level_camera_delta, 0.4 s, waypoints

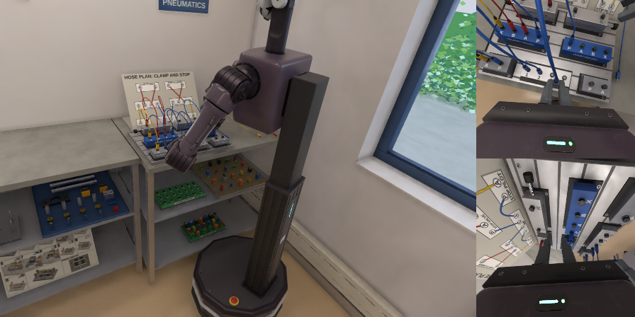R -102 615 1525, -56 81 -20, 62 25 -74, 22. L -79 639 1306, -40 82 41, 72 0 70, 11. Base. Camera 1612, 7 51 86, 99 -14 0

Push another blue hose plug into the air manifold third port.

R510490540517471509498 L494502508500487500489 B500500500
